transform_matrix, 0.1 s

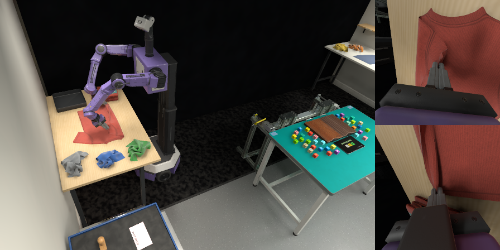R 407 -197 834, -50 0 -87, 87 0 -50, 3. L 476 153 854, -50 0 -86, 86 0 -50, 4. Base. Camera 688 1728 2219, -39 -65 -65, -89 46 8
right matrix: 0.003 0.866 -0.499 0.407 1.000 -0.002 0.002 -0.197 0.000 -0.499 -0.866 0.834; gripper: 0.003
left matrix: 0.005 0.865 -0.502 0.476 1.000 -0.004 0.003 0.153 0.000 -0.502 -0.865 0.854; gripper: 0.004
base: 0.000 0.000 0.000

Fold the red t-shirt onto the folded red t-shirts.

right matrix: 0.003 0.846 -0.533 0.410 1.000 -0.003 0.001 -0.196 0.000 -0.533 -0.846 0.829
left matrix: 0.005 0.844 -0.536 0.490 1.000 -0.005 0.002 0.154 -0.001 -0.536 -0.844 0.834; gripper: 0.002
